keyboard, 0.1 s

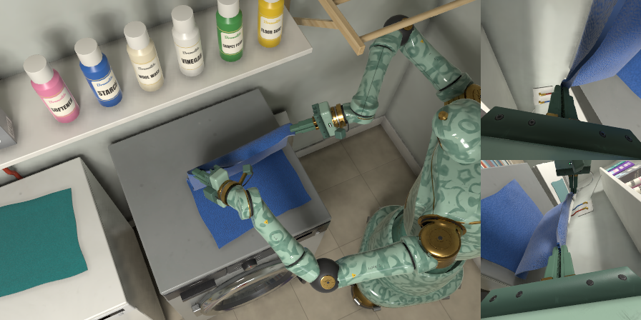R 138 1223 710, -93 36 -11, -38 -91 15, 3. L -151 1221 564, -71 38 59, 17 91 -38, 3. Camera 2305, -2 90 45, 100 2 0

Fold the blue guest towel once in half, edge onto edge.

R> x3 L> x3
